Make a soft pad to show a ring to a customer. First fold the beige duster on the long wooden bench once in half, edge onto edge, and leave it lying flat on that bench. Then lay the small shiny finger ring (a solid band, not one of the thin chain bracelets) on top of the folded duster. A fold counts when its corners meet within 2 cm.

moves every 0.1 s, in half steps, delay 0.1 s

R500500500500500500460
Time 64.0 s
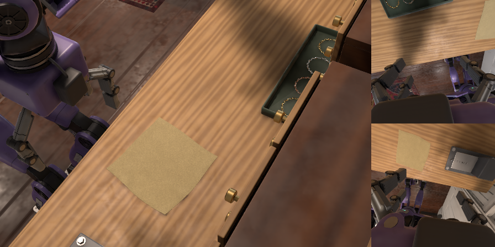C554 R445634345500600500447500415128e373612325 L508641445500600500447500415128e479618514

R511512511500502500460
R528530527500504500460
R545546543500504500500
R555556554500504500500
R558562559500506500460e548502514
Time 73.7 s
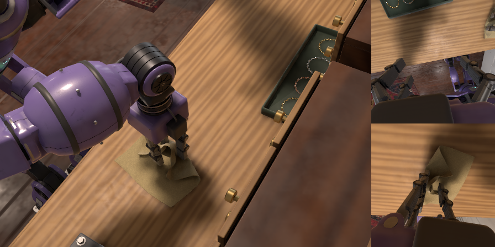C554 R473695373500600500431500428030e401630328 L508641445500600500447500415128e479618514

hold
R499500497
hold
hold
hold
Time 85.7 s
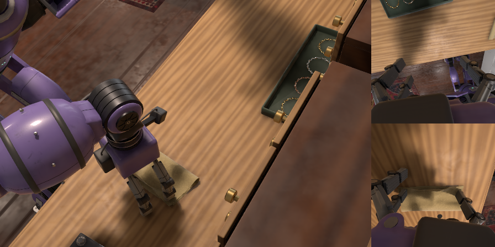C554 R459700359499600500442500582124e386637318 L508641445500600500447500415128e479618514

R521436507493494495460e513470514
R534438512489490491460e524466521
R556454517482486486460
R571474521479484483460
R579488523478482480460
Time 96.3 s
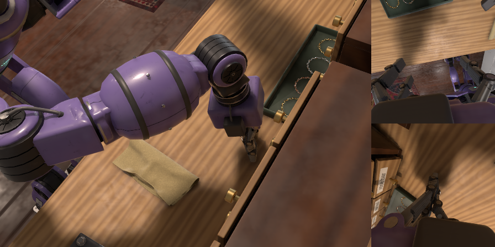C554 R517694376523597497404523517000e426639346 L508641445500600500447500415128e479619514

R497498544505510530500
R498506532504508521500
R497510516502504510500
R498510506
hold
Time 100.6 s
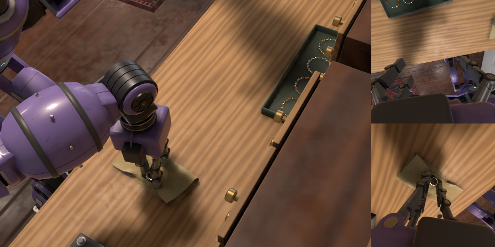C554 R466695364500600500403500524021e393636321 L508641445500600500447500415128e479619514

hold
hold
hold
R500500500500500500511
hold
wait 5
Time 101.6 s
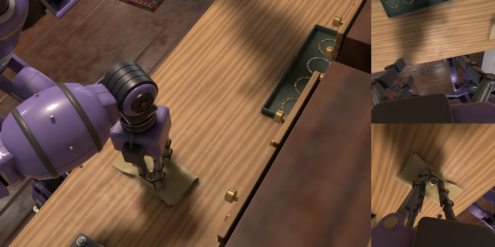C554 R466695364500600500403500524032e393636321 L508641445500600500447500415128e479619514

hold
R500474500
R498446499
R490428498
R481424494e482464506
R466426488
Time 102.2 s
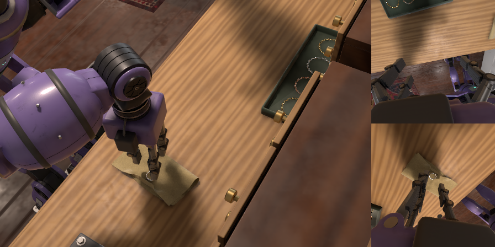C554 R464683364500600500403500524032e392633322 L508641445500600500447500415128e479619514

R451434483
R442440482
R442444482
R452454484
R468468489
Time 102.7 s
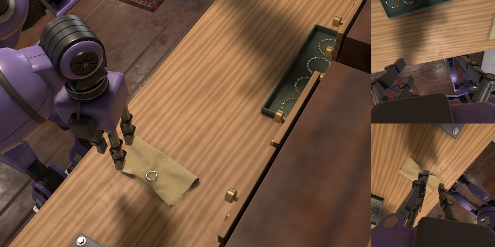C554 R451666359501600500403501524032e380626320 L508641445500600500447500415128e479619514

R483486495
hold
R500500500
hold
hold
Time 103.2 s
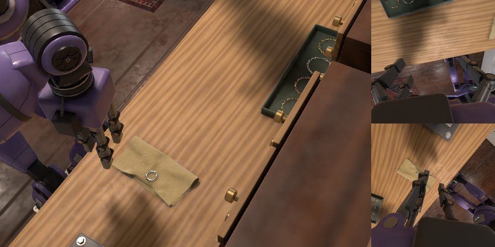C554 R447663358500600500403500524032e376625319 L508641445500600500447500415128e479619514

hold
hold
hold
hold
hold
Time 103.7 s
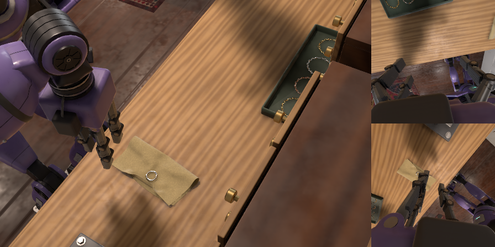C554 R447663358500600500403500524032e376625319 L508641445500600500447500415128e479619514

hold
hold
hold
hold
hold
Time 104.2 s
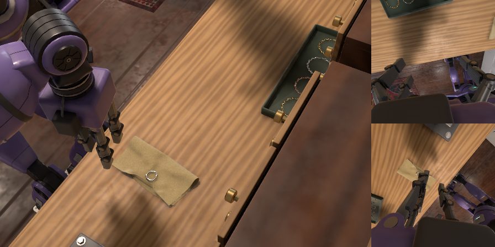C554 R447663358500600500403500524032e376625319 L508641445500600500447500415128e479619514

done
